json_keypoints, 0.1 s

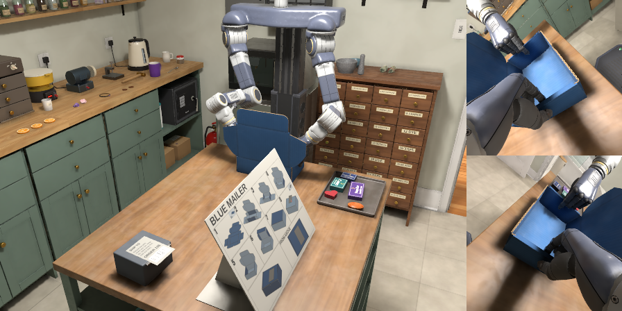R 460 33 935, 0 0 -100, -3 100 0, 0, tips 16 45 123, 17 62 123, 7 45 62, -11 43 56, -22 42 51. L 450 268 934, 0 0 -100, -3 100 0, 0, tips 15 -37 124, 16 -54 126, 6 -45 63, -10 -43 56, -22 -42 51. Base. Camera 1812 741 1685, -78 -44 -45, -48 88 -2
{"right": {"points": [460.1, 32.7, 1055.1, 460.3, 22.6, 935.1, 459.6, 42.6, 935.1], "thumb": [16.2, 44.7, 123.0], "index": [17.0, 62.4, 123.2], "middle": [6.8, 45.4, 62.4], "ring": [-10.5, 42.7, 56.3], "little": [-21.9, 41.5, 51.0]}, "left": {"points": [449.9, 268.3, 1054.1, 449.9, 277.7, 934.1, 450.5, 257.7, 934.2], "thumb": [15.1, -36.7, 123.7], "index": [16.4, -54.3, 125.7], "middle": [6.4, -45.4, 62.5], "ring": [-9.9, -43.4, 55.6], "little": [-22.1, -42.1, 50.8]}, "base": [0.0, 0.0, 0.000]}

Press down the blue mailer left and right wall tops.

{"right": {"points": [460.3, 33.2, 1055.5, 460.6, 23.1, 935.5, 459.9, 43.1, 935.5], "thumb": [16.5, 48.2, 121.5], "index": [17.6, 59.4, 122.2], "middle": [6.8, 44.9, 62.8], "ring": [-10.7, 42.8, 56.2], "little": [-21.3, 41.5, 51.3]}, "left": {"points": [450.0, 267.6, 1053.3, 449.9, 277.2, 933.3, 450.5, 257.2, 933.3], "thumb": [15.7, -40.7, 122.2], "index": [17.3, -49.8, 124.2], "middle": [6.3, -44.6, 63.2], "ring": [-10.0, -43.7, 55.5], "little": [-21.8, -42.1, 50.8]}}
